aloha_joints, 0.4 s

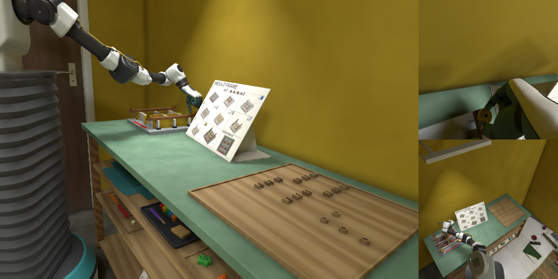R joints 27 43 50 1 -78 82, 390 -712 874, -1 0 -100, -23 -97 0, 10, tips 15 29 124, 15 64 125, 6 45 63, -10 43 56, -22 42 51. Torso joints 395. Base. Camera -1048 -721 1126, 96 -5 -27, -4 -100 5
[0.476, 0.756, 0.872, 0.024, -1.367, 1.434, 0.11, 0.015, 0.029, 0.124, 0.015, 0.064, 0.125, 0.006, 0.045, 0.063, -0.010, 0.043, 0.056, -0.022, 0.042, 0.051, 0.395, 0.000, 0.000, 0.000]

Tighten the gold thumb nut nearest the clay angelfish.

[0.616, 0.710, 0.695, -0.084, -1.404, 1.548, 0.00, 0.020, 0.065, 0.108, 0.022, 0.030, 0.108, 0.006, 0.045, 0.063, -0.010, 0.043, 0.056, -0.022, 0.042, 0.051, 0.395, 0.000, 0.000, 0.000]
